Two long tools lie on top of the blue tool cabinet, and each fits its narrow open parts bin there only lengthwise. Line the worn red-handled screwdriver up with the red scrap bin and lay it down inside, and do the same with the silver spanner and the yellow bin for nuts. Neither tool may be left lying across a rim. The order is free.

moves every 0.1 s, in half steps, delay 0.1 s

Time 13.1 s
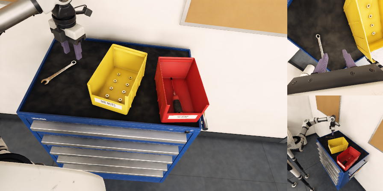C553 R443634391500600498584499446047e383597327

R409596528503516499500
R425582525503512499500
R447556517502508501500
R473528508502504501500
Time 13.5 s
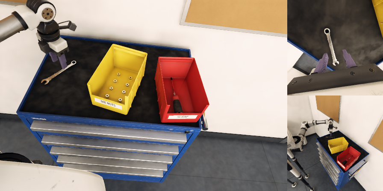C553 R428649395500600500579500439047e377605323

R489510503
hold
hold
hold
hold
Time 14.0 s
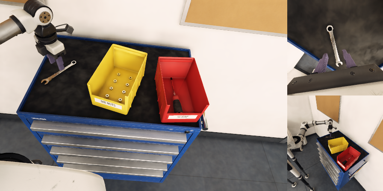C553 R426652396500600500579500438047e375607322

R502518501
R501538503
R501550503
R499546502500502500500
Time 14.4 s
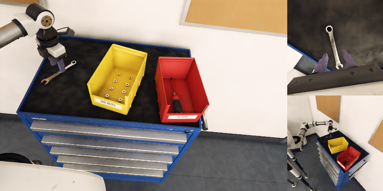C553 R426658396500600500579500438047e375610322

R500534500
R500522500
hold
hold
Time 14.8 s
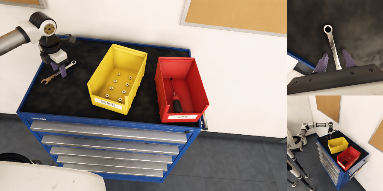C553 R426663396500600500578500438046e374612322

R500502500500500500460
R500502500500500500460
R500502500500500500460
R500502500500500500463
